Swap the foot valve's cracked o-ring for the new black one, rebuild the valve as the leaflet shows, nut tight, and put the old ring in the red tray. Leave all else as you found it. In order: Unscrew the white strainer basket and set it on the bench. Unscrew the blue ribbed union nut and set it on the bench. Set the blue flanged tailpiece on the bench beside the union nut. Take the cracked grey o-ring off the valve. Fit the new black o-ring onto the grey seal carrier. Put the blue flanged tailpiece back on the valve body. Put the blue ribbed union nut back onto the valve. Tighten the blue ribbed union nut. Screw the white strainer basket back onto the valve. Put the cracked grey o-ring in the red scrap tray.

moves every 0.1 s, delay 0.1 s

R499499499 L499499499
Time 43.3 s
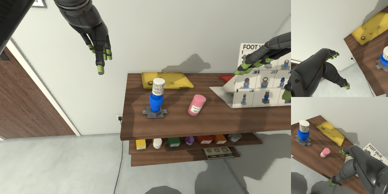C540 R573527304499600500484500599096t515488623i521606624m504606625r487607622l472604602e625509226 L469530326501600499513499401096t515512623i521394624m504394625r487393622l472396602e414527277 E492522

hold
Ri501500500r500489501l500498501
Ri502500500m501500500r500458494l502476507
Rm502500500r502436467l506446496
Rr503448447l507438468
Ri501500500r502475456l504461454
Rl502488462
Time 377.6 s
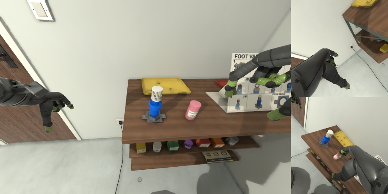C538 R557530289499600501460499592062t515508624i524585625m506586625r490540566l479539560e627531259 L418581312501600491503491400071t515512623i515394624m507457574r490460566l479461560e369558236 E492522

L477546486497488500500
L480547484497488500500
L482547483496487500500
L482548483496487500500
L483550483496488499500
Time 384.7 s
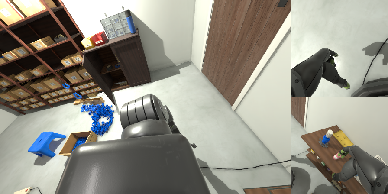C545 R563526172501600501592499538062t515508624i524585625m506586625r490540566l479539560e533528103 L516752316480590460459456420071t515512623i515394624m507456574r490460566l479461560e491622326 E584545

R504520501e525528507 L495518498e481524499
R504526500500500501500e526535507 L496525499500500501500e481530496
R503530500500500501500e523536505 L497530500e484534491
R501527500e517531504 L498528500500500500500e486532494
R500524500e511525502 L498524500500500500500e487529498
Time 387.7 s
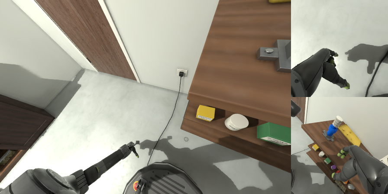C558 R570506236499600501497499600062t515508624i524585625m506586625r490540566l479539560e626512198 L418732242530589467560455434071t515512623i515394624m507456574r490460566l479461560e399610201 E517529

E316456
E317457
E324458
E332460
E344463
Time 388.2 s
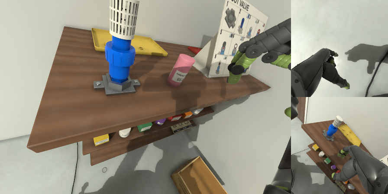C538 R538513282499600500422499562062t515508624i524585625m506586625r490540566l479539560e603518300 L435738171545589502589455503071t515512623i515394624m507456574r490460566l479461560e455617129 E460516

E358466
E377471
E398476
E420481
E443486
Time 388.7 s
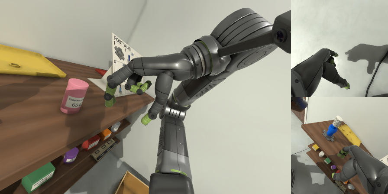C512 R497523294499600499400499497062t515508624i524585625m506586625r490540566l479539560e536528349 L491748142533589530566455560071t515512623i515394624m507456574r490460566l479461560e532627123 E423507

hold
hold
hold
hold
hold
hold
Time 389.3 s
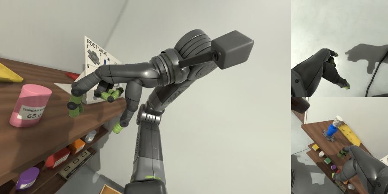C508 R490525293499600499401499484062t515508624i524585625m506586625r490540566l479539560e521530353 L503750142529589534558455568071t515512623i515394624m507456574r490460566l479461560e546629128 E416505

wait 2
B500500495
B500500487
B500500477
B500500469
B500500460
B500500452
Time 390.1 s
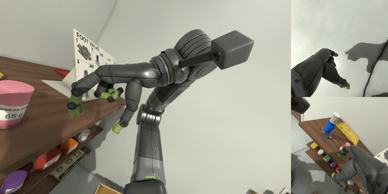C508 R490525293499600499401499484062t515508624i524585625m506586625r490540566l479539560e523530354 L503750142529589534558455568071t515512623i515394624m507456574r490460566l479461560e545629128 E416505

B500500445
B500500439
B500500432
B500500428
B500500424
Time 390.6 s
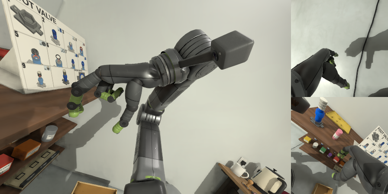C508 R490525293499600499401499484062t515508624i524585625m506586625r490540566l479539560e525530354 L503750142529589534558455568071t515512623i515394624m507456574r490460566l479461560e544629129 E416505

B500500421
B500500420
B500500419
B500500419
B500500421
